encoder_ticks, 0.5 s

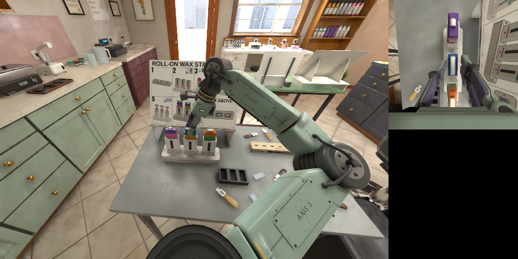R joints 64 98 -64 108 -62 95 -33, 659 10 191, 3 34 -94, 100 -9 0, 33. Torso joints 618. Base. Camera 241 0 537, 76 0 -65, 0 -100 0
2773,3159,1320,3282,1343,3129,1678,33,618,0,0,2048

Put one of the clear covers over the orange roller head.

2825,3202,1364,3263,1402,3185,1618,41,619,0,0,2048
